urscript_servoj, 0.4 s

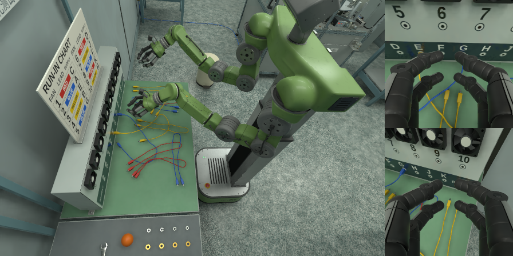R joints 33 -15 83 52 72 -97 75, 619 -351 219, 78 28 -56, 34 -94 0, 15, tips 18 -16 146, 18 16 146, -18 16 146, -18 -16 146. L joints -35 -10 75 43 -14 -71 148, 654 -54 149, 84 0 -54, 0 -100 0, 15, tips 18 15 147, 18 -16 147, -18 -16 147, -18 16 147. Torso joints 698. Base. Camera 473 593 941, -13 -55 -82, -99 7 11
servoj([0.5792, -0.2675, 1.4487, 0.9084, 1.2529, -1.6986, 1.3040]) # right
rq_move(224) # right
set_thumb([0.018, -0.016, 0.146]) # right
set_index([0.018, 0.016, 0.146]) # right
set_middle([-0.018, 0.016, 0.146]) # right
set_ring([-0.018, -0.016, 0.146]) # right
servoj([-0.6065, -0.1803, 1.3110, 0.7425, -0.2458, -1.2317, 2.5882]) # left
rq_move(225) # left
set_thumb([0.018, 0.015, 0.147]) # left
set_index([0.018, -0.016, 0.147]) # left
set_middle([-0.018, -0.016, 0.147]) # left
set_ring([-0.018, 0.016, 0.147]) # left
set_torso([0.698])
set_base([0.000, 0.000, 0.0000])

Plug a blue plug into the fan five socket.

rq_move(223) # right
set_ring([-0.018, -0.016, 0.147]) # right
servoj([-0.3390, -0.3162, 1.3703, 0.8052, 0.2141, -1.0190, 1.9275]) # left
set_thumb([0.018, 0.015, 0.146]) # left
set_index([0.018, -0.016, 0.146]) # left
set_middle([-0.018, -0.015, 0.146]) # left
set_base([0.000, 0.000, -0.0002])
